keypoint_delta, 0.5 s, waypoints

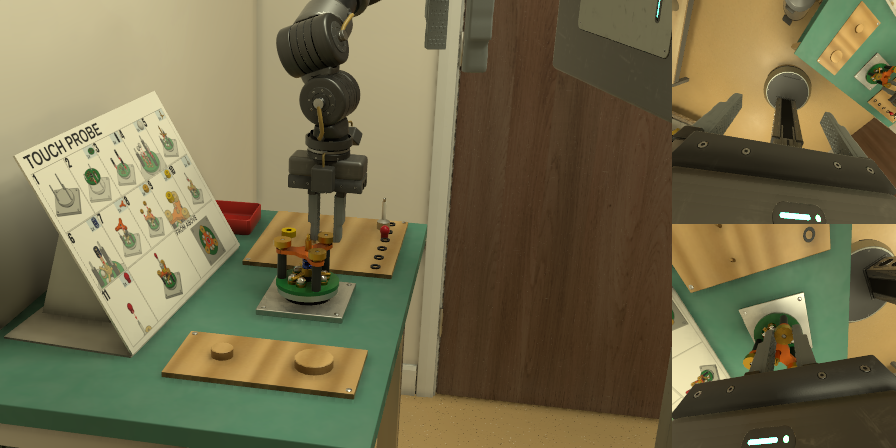R 0 498 1327, 0 100 0, 98 0 -20, 24. L 114 140 875, 0 100 0, -18 0 98, 110. Camera 592, 1 34 94, 100 -3 0

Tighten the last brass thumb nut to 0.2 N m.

R500500500510500503489500498 L500500500
